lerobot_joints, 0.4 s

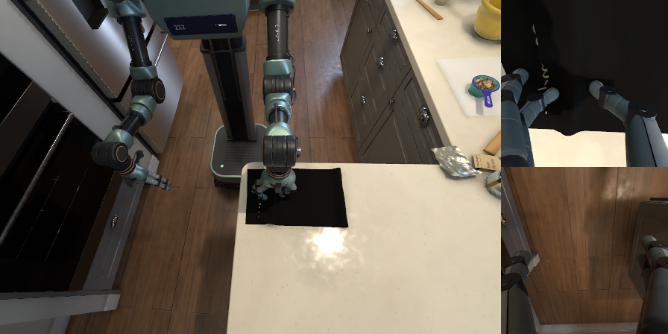R joints 24 0 81 0 -105 -90, 544 -238 828, 0 0 -100, 0 100 0, 126, tips 0 -75 146, 12 74 147, -12 74 147. L joints 39 2 76 1 -113 -90, 604 253 933, 3 0 -100, -1 100 0, 54, tips 0 14 146, 12 -73 147, -12 -39 146. Torso joints 741. Camera 859 242 1586, -47 -11 -88, -6 99 -9
{"right_j1.pos": 24.3, "right_j2.pos": 0.0, "right_j3.pos": 81.0, "right_j4.pos": -0.1, "right_j5.pos": -105.2, "right_j6.pos": -90.0, "right_grip.pos": 100, "right_thumb_x.pos": 0.0, "right_thumb_y.pos": -74.9, "right_thumb_z.pos": 145.6, "right_index_x.pos": 11.5, "right_index_y.pos": 73.6, "right_index_z.pos": 146.7, "right_middle_x.pos": -11.5, "right_middle_y.pos": 73.6, "right_middle_z.pos": 146.7, "left_j1.pos": 39.0, "left_j2.pos": 1.9, "left_j3.pos": 76.5, "left_j4.pos": 1.4, "left_j5.pos": -113.4, "left_j6.pos": -89.8, "left_grip.pos": 42, "left_thumb_x.pos": 0.0, "left_thumb_y.pos": 14.3, "left_thumb_z.pos": 145.7, "left_index_x.pos": 11.5, "left_index_y.pos": -73.5, "left_index_z.pos": 146.8, "left_middle_x.pos": -11.5, "left_middle_y.pos": -39.2, "left_middle_z.pos": 146.3, "t1.pos": 740.6}

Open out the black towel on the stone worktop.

{"right_j1.pos": 24.4, "right_j2.pos": 0.0, "right_j3.pos": 80.8, "right_j4.pos": -0.1, "right_j5.pos": -105.2, "right_j6.pos": -90.0, "right_grip.pos": 100, "right_thumb_x.pos": 0.0, "right_thumb_y.pos": -74.9, "right_thumb_z.pos": 145.6, "right_index_x.pos": 11.5, "right_index_y.pos": 73.6, "right_index_z.pos": 146.8, "right_middle_x.pos": -11.5, "right_middle_y.pos": 73.6, "right_middle_z.pos": 146.8, "left_j1.pos": 38.8, "left_j2.pos": 1.9, "left_j3.pos": 76.2, "left_j4.pos": 1.4, "left_j5.pos": -112.9, "left_j6.pos": -89.8, "left_grip.pos": 43, "left_thumb_x.pos": 0.0, "left_thumb_y.pos": 14.6, "left_thumb_z.pos": 145.3, "left_index_x.pos": 11.5, "left_index_y.pos": -72.8, "left_index_z.pos": 146.9, "left_middle_x.pos": -11.5, "left_middle_y.pos": -39.6, "left_middle_z.pos": 146.4, "t1.pos": 740.5}
